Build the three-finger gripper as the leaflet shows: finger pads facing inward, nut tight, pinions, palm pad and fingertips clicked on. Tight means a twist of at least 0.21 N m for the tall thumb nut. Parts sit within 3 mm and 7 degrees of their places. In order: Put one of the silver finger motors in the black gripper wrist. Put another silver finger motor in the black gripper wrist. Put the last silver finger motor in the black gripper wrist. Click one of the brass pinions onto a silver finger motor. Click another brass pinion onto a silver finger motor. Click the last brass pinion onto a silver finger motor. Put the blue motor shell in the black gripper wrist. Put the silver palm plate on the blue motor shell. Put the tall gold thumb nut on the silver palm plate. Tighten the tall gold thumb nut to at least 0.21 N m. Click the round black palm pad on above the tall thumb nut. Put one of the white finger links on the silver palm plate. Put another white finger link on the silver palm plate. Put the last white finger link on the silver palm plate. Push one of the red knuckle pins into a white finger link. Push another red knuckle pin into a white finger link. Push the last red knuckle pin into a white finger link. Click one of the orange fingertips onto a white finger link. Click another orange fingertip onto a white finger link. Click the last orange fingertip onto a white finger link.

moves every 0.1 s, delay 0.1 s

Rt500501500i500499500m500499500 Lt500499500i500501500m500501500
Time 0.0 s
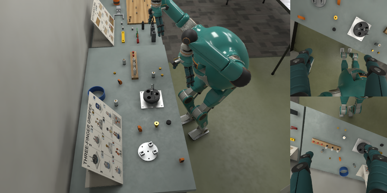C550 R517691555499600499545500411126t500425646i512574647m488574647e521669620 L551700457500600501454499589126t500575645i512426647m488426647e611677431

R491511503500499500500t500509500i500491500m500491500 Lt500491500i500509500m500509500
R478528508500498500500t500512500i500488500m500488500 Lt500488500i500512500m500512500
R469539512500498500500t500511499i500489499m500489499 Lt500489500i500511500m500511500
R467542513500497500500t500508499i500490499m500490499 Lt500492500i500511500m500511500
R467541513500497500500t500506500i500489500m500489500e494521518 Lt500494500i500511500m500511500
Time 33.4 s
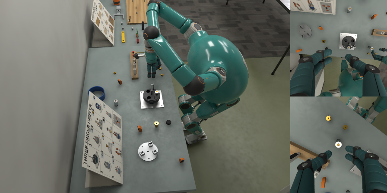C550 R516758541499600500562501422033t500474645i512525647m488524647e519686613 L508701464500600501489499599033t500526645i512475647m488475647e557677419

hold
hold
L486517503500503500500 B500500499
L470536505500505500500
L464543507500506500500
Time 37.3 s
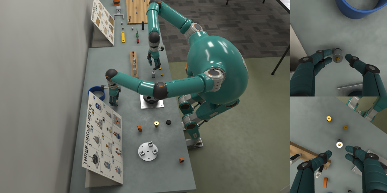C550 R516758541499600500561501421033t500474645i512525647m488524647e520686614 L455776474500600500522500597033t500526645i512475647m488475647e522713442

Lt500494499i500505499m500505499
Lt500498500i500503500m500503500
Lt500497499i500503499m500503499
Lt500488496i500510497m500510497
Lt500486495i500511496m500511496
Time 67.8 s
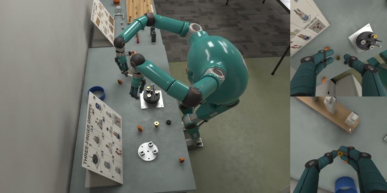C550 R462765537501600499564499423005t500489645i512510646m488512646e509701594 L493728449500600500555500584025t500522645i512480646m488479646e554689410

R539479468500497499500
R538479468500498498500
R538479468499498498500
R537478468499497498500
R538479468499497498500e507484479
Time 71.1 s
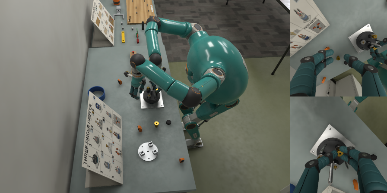C550 R519759488506600496573493432005t500489645i512510646m488512646e515691564 L493728449500600500555500584025t500522645i512480646m488479646e554689410

R500503500t500521489i500482491m500480491
R500506500
R500507500
R500506500
hold
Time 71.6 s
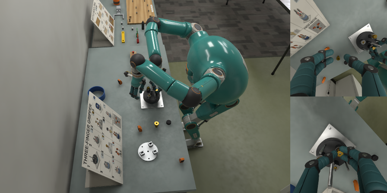C550 R519761488505600496573493432004t500489645i512510646m488511646e515692564 L493728449500600500555500584025t500522645i512480646m488479646e554689410

hold
R500500500
R500495500
R501495500
hold
hold
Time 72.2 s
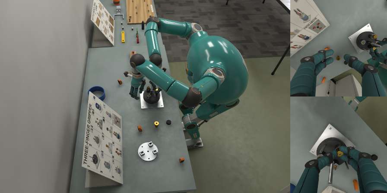C550 R519760488505600496573494432004t500489645i512510646m488511646e515691564 L493728449500600500555500584025t500522645i512480646m488479646e554689410

R500499500
hold
hold
hold
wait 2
R501501500
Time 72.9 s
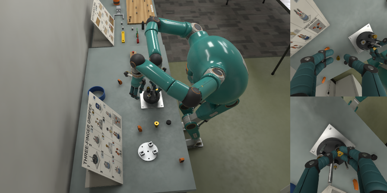C550 R519760488505600496573494432004t500489645i512510646m488511646e515691564 L493728449500600500555500584025t500522645i512480646m488479646e554689410

R501503500t500516492i500487494m500485493
R500503500t500506498i500495498m500495498
Rt500499500i500501500m500501500
Rt500498500i500502500m500502500
Rt500497500i500503500m500503500
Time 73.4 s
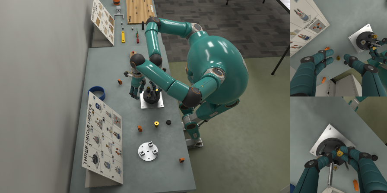C550 R519761488505600496573494432008t500487645i512512646m488513647e515692564 L493728449500600500555500584025t500522645i512480646m488479646e554689410

Rt500497500i500504500m500504500
hold
Rt500498500
Rt500498500i500502500
Rt500498500
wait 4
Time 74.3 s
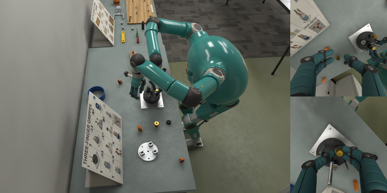C550 R519760488505600496573494432018t500482645i512517646m488517647e515692564 L493728449500600500555500584025t500522645i512480646m488479646e554689410

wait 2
R500498500
R500487500e503492501
R500474500e506485502
R500467501e506485502
R498466503t500496500i500504500m500504500e506485505
R494467509t500487500i500513500m500513500e505485510
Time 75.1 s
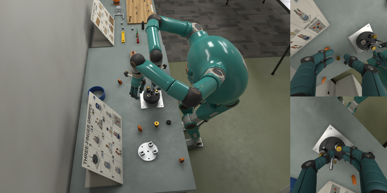C550 R520751488505600496573494432018t500482645i512517646m488517647e517687564 L493728449500600500555500584025t500522645i512480646m488479646e554689410

R489469517t500480500i500520500m500520500e503486517 L501501503
R483478528500499500500t500475500i500525500m500525500 L508505520
R478488536t500474500i500527500m500527500 L516509538
R475500542501499500500t500472500i500526500m500527500 L520511546
R474506544501499501500t500475500i500524500m500521500e495504539 L521511546e491494511
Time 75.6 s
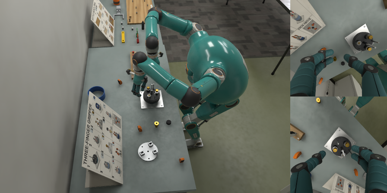C550 R512737500505600496574493433073t500454646i512544647m488544647e517682576 L497730457500600500555500584025t500522645i512480646m488479646e553688411

R474509544t500485499m500516499e497505539 L520511545e489493514
R473508544501499501500t500493499i500509499e498507538 L520511546e487493516
R473508544e500509536 L520512546e484494519
R473508544e502509535 L520512546e483494522
R474509543501499500500e503509533 L520511545e483494525
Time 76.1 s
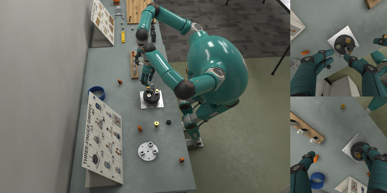C550 R498741524504600497575495434121t500430646i512569647m488568647e515685598 L508737483500600500555500584025t500522645i512480646m488479646e546685420

R474508543501499501500e504509531 L521511546e482493528
R474509543e505509530 L520511545e482494531
R473509543500499501500e506509528 L520511545e483494534
R473509544e507509525 L520512545e484494538
R474508544501499501500 L520511545
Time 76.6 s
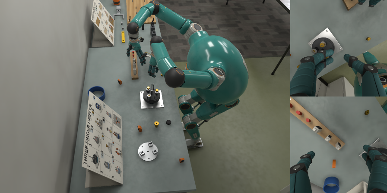C550 R485746546503600498576496435123t500429645i512569646m488569647e518691615 L517742506500600500555500584025t500522645i512480646m488479646e536681436

R473508543 L520511545
R473508543 L519512545
R473508544500499501500e506507516 L519517544
R473508544501499502500e505506513 L518522541
R473508543e503506509 L514532533
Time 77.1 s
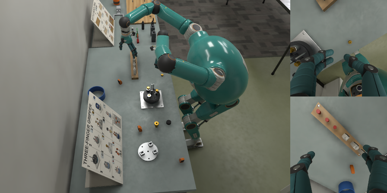C550 R469751573502600498577497436123t500429645i512569646m488569647e521696625 L529750533500600500555500584025t500522645i512480646m488479646e529680460

R473509543501499501500 L510541524
R473509543 L506546513e491520523
R473509543 L503545505e492519515
R473508544501499502500 L501529501
R475508540 L500510500
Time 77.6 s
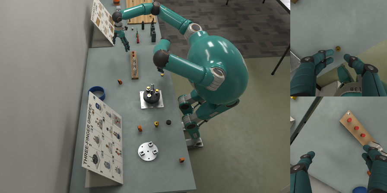C550 R455756597501600499578499437123t500429645i512569646m488569647e521701628 L534772545500600500555500584025t500522645i512480646m488479646e524689476

R485505525
R495502508
hold
hold
hold
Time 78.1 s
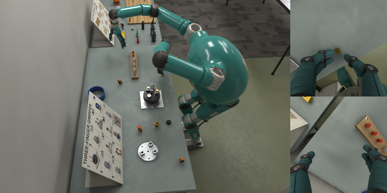C550 R448758609500600500578500438123t500429645i512569646m488569647e520703627 L534774545500600500555500584025t500522645i512480646m488479646e523690476

hold
hold
R499500499
hold
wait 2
L499509500
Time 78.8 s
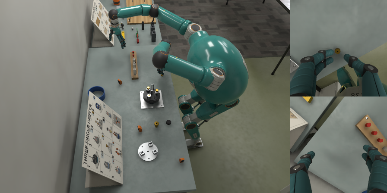C550 R448758608500600500578500438123t500429645i512569646m488569647e520703627 L534774545500600500555500584025t500522645i512480646m488479646e523690476

L498518501
L498521501
L499518500
L500511500
Lt500500501
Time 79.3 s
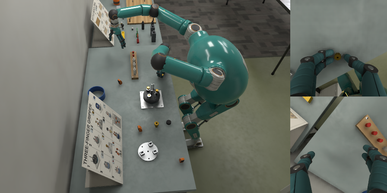C550 R448758608500600500578500438123t500429645i512569646m488569647e520703627 L533782545500600500555500584024t500521645i512480646m488480646e521695478

Lt500499500i500501500m500501500
Lt500496499i500503499m500504499
Lt500493498i500506499m500506499
L500501499t500486495i500511497m500511497
L500499499t500480491i500516494m500516494
L500498500t500483493i500515495m500515495
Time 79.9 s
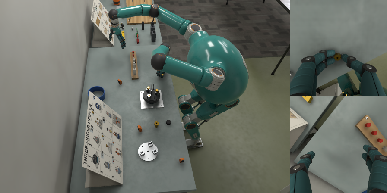C550 R448758608500600500578500438123t500429645i512569646m488569647e520704627 L533782545500600500555500584012t500514643i512485645m488485645e521695478

Li500513495m500514495
Lt500486494
Lt500485493i500514495m500514495
hold
Lt500484492m500515494
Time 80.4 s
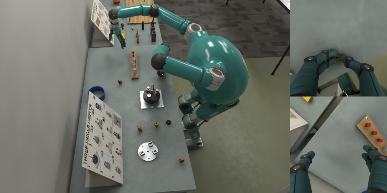C550 R448758608500600500578500438123t500429645i512569646m488569647e520703627 L533782545500600500555500584005t500510642i512488644m488488645e521694477

hold
L500499500
L500496500
L500491500
L500485500
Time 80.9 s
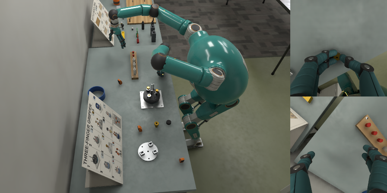C550 R448758608500600500578500438123t500429645i512569646m488569647e520703627 L533782545500600500555500584005t500510642i512488645m488488645e522694477

L500483500
L500488500
hold
hold
hold
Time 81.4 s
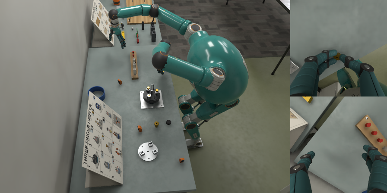C550 R448758608500600500578500438123t500429645i512569646m488569647e520703627 L533775545500600500555500584005t500510642i512488645m488488645e523691476

L492482500499499500500
L485462500499498500500e507483492
L482454501500498500500e509479490
L482456500500498500500e509481491
L481455500500498500500
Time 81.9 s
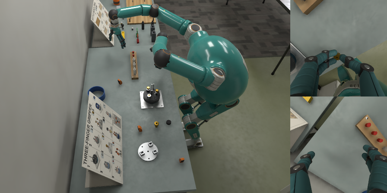C550 R448758608500600500578500438123t500429645i512569646m488569647e520704627 L527760545500600500552500585005t500510642i512488645m488488645e525685473

L482456501500498500500
L482456500500498500500
L483459500500498500500
L490474500
L497492500
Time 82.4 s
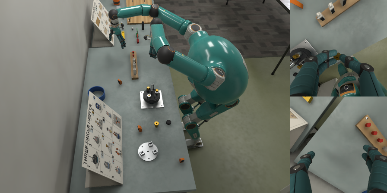C550 R448758608500600500578500438123t500429645i512569646m488569647e520704627 L518736545500600501549499587005t500510642i512488645m488488645e529678471

hold
hold
B501500503
B502500512
B504499525
B506498538
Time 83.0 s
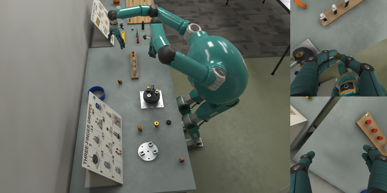C550 R445758604500600500580500440123t500429645i512569646m488569647e518704626 L517736542500600500547500588005t500510642i512488645m488488645e530677470

B509498549
B510498558
B511497566
B512497572
B513497574
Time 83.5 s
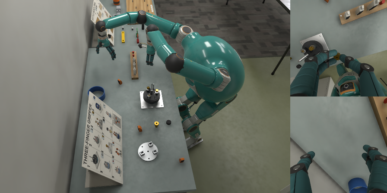C550 R428758567500600500591500458123t500429645i512569646m488569647e496704605 L511736521500600500527500596005t500510642i512488645m488488645e538677455

B513497574
R500500500 B512498572
B512498569
B510498562
B509497554
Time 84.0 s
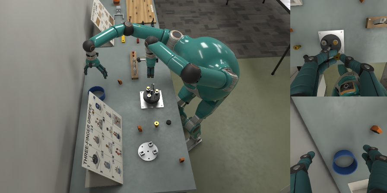C550 R418758515500600500599500484123t500429645i512569646m488569647e473704570 L511736493500600500500500600005t500510642i512488645m488488645e555677437

B507498543
B505499531
Lt500484493i500515494m500515493 B503499519
hold
hold
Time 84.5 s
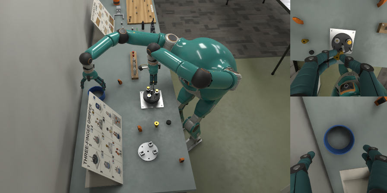C550 R419758490500600501600500497123t500429645i512569646m488569647e465704549 L513736481500600500488500599005t500511643i512489645m488488645e566677429

R500500501
hold
hold
hold
hold
L494513498497500501500
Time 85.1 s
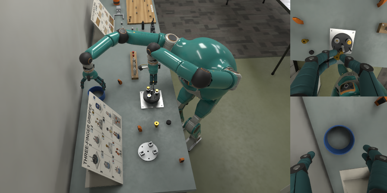C550 R419758491500600500600500496123t500429645i512569646m488569647e465704549 L513736481500600500488500599005t500511643i512489645m488488645e566677429

L488527496494500501500
L488534497495500500500
L492531498496500501500
L496520498
hold
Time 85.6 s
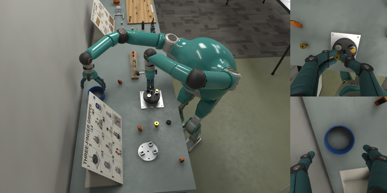C550 R419758491500600500600500496123t500429645i512569646m488569647e465704549 L508749480499600493488507599005t500511643i512489645m488488645e561682432

hold
hold
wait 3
L500499501
hold
L500500500
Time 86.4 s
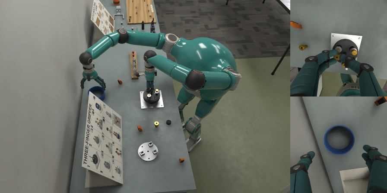C550 R419758491500600500600500496123t500429645i512569646m488569647e465704549 L508750480498600492488508599005t500511643i512489645m488488645e560683432

hold
L500501500
L500507500
L500513499
L501515499501500500500
L501515499
L500513499
